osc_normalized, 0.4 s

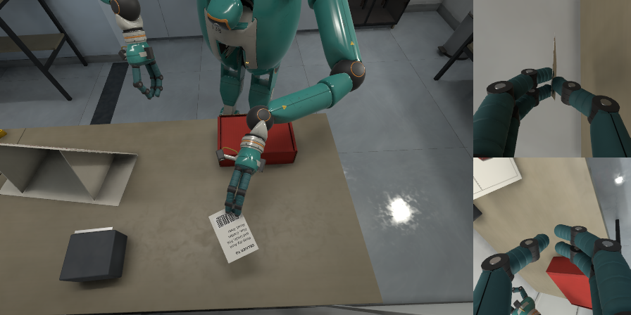R 468 -124 968, 39 25 -88, -91 1 -40, 6, tips 0 -12 145, 12 11 147, -12 11 147. L 706 277 959, 95 11 -28, -28 -3 -96, 0, tips 0 8 144, 12 -6 146, -12 -5 146. Base. Camera 858 374 1491, -45 -24 -86, -41 91 -4

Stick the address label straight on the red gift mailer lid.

[0.000, 0.000, 0.000, 0.000, 0.000, 0.000, 0.91, 0.000, 0.000, 0.000, 0.000, 0.000, 0.000, 0.000, 0.000, 0.000, -0.002, -0.001, 0.003, 0.000, 0.000, 0.000, 1.00, 0.000, 0.000, 0.000, 0.000, 0.000, 0.000, 0.000, 0.005, -0.006, -0.156, 0.010, 0.371]
